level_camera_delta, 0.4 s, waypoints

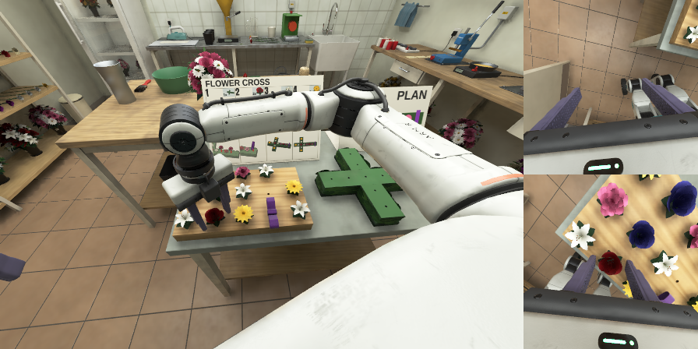R -122 406 235, 0 100 0, 74 0 68, 62. L -401 256 39, 0 100 0, 90 0 44, 128. Base. Head -26 46. Camera 431, 0 73 69, 100 0 0

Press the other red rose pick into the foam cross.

R500500500500500500453 L500500500 B500500500 E500500
